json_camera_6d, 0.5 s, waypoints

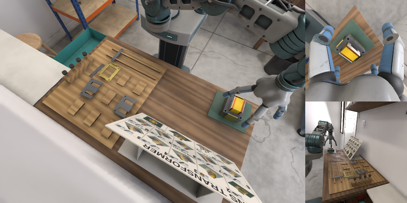R 383 14 564, -1 42 91, -47 80 -37, 159, tips 0 -89 159, 98 0 156, 0 89 159, -98 0 156. Base. Camera 617, 1 -42 -91
{"arm": {"position": [0.383, 0.014, 0.564], "rotation": [0.882, 0.430, -0.192, -0.471, 0.800, -0.372], "gripper": 0.159, "thumb": [0.000, -0.089, 0.159], "index": [0.098, 0.000, 0.156], "middle": [0.000, 0.089, 0.159], "ring": [-0.098, 0.000, 0.156]}, "base": [0.000, 0.000, 0.000]}

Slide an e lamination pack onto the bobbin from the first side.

{"arm": {"position": [0.374, 0.009, 0.559], "rotation": [0.882, 0.430, -0.192, -0.471, 0.800, -0.372], "gripper": 0.144, "thumb": [0.000, -0.081, 0.157], "index": [0.081, 0.000, 0.157], "middle": [0.000, 0.081, 0.158], "ring": [-0.081, 0.000, 0.157]}, "base": [0.000, 0.000, 0.000]}
